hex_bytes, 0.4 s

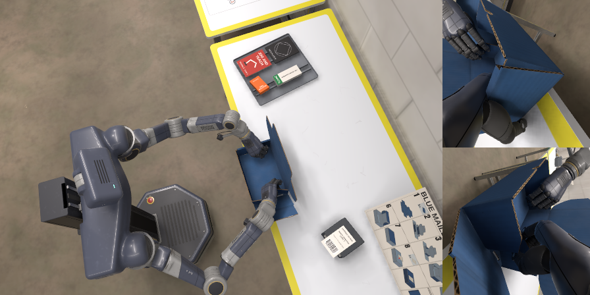R 90 1505 306, 59 79 16, -33 5 94, 0, tips 20 57 116, 21 70 124, 3 64 121, -13 81 122, -28 83 109. L 20 1539 523, 46 87 20, -31 -5 95, 14, tips 14 -23 122, 20 -51 118, 5 -54 116, -13 -54 119, -25 -53 106. Base. Camera 2353, -10 94 33, 99 10 0

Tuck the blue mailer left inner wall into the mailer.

800800800800800800FFF800800800800800800800800800800800800800800800800813802800800800C8C8197FA7F4800800800800800800800800800800800800800800800
